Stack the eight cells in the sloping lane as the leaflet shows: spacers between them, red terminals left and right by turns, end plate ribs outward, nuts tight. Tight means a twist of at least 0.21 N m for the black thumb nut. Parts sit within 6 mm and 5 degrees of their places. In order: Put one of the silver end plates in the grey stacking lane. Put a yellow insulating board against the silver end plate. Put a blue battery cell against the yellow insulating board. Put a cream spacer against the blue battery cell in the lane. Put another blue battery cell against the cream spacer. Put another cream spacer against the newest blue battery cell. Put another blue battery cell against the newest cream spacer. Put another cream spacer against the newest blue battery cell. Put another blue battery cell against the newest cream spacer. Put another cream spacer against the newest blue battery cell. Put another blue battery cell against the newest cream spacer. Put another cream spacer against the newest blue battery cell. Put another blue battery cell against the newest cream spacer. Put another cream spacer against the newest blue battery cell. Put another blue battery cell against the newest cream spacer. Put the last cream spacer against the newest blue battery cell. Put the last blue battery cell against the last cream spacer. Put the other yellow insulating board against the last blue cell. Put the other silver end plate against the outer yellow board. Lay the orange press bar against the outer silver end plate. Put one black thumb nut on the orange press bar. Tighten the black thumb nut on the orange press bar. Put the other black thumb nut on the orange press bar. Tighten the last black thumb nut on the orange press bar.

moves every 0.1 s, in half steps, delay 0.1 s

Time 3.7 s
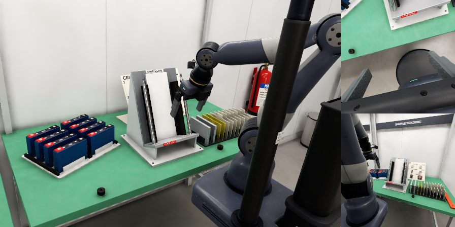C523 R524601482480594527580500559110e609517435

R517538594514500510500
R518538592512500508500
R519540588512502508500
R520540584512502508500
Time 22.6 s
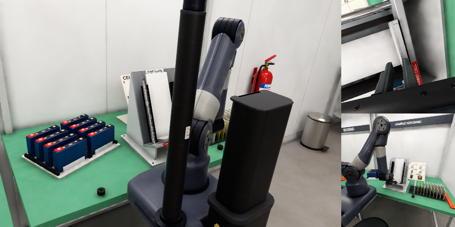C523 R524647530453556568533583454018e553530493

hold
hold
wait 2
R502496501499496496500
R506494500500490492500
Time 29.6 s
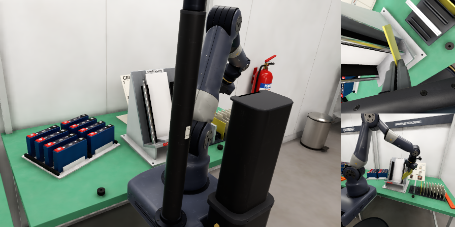C523 R555615554456587524590542511002e545521479

R469508440502526523500
R466512443502528523500
R465514447502528521500
R468518452500528521500
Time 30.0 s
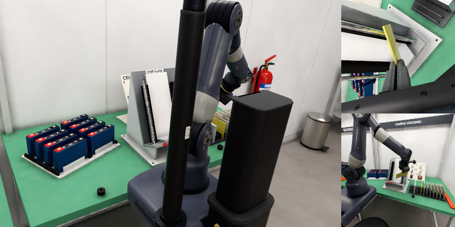C523 R548617542448578536582557494002e542516469

R469522456500528521500
R468526460500528521500
R466530464500530521500
R467532470500528521500
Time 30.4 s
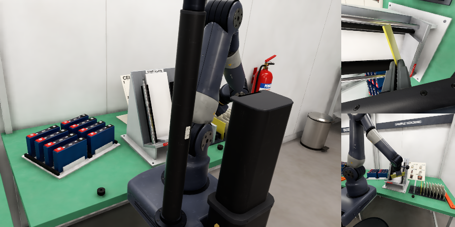C523 R541622532446569548569569478002e541515464

R466534474500528521500
R467538478499530520500
R467542485499530520500
R468542489497528520500
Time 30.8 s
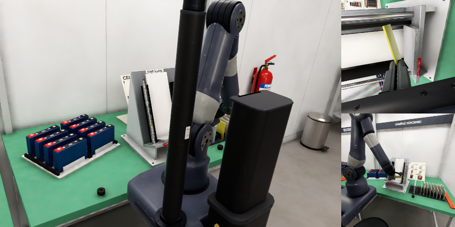C523 R534630527448561560551578464002e543516466

R471540492497526518500
R479532494496520513500
R487524496497514510500
hold
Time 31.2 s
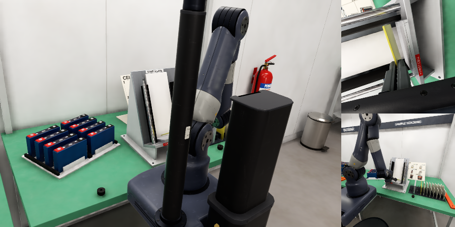C523 R528638526452557567534582455002e550521477

hold
R500500500
R500500500
R500500500
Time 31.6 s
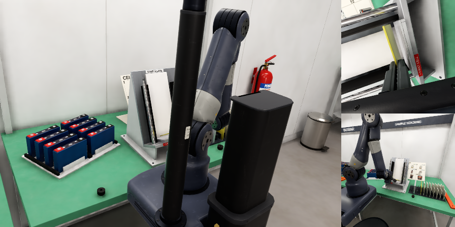C523 R528639525452556567533583454002e551522479

R497504503
R493512509
R490518514
R486522519500502500500
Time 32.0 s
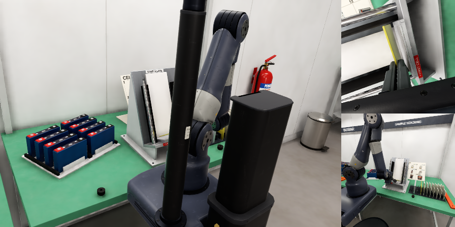C523 R527641527452556567533583454002e552523482

R486522521
R486520521
R486516521
R484512520
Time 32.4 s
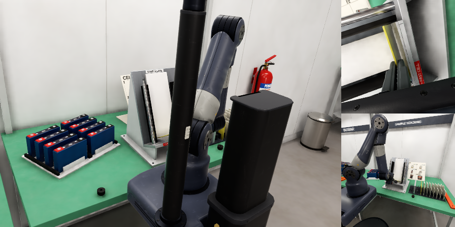C523 R524646531453557568532583454002e552528490

R486512519
R487512515
R491508510
R495506505
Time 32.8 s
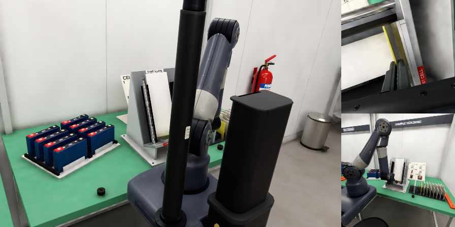C523 R521649535453556568532583454002e549531496

R498502501
hold
hold
R498500499500500500515
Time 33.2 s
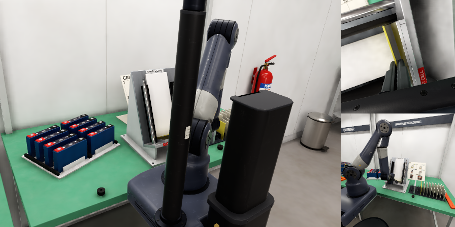C523 R521649536453556568532583454002e549532497

R498500499500500500506
hold
hold
R504494495
